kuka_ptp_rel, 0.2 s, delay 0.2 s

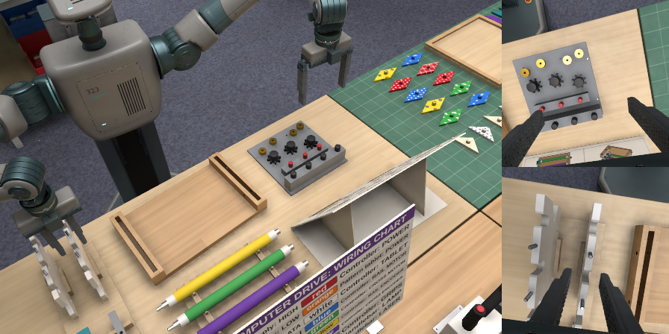R joints 108 51 -90 117 -74 97 -119, 512 -261 1000, -1 0 -100, -10 99 0, 43. L joints -7 119 16 105 120 -90 20, 455 521 1086, 0 0 -100, 0 100 0, 128. Torso joints 605. Base. Camera 1225 -96 1902, -59 28 -76, 49 87 -6

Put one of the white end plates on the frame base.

R: PTP_REL {A1 -2.22, A2 0.45, A3 -0.51, A4 0.92, A5 -2.32, A6 -1.67, A7 0.26}
R: GRIP(45.9)
